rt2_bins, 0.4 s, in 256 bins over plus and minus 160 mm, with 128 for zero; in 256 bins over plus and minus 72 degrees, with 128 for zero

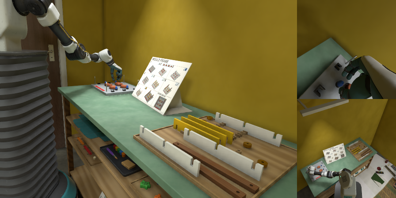R 631 -400 842, 0 0 -100, 73 -68 0, 26, tips 14 27 124, 24 67 125, 6 67 125, -10 39 64, -21 39 58. Base. Camera -929 -734 1126, 96 4 -27, 5 -100 5

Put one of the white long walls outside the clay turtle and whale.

0 92 157 144 128 128 128 187 128 128 128 128 128 128 129 127 128 128 129 129 128 128 129 128 128 128
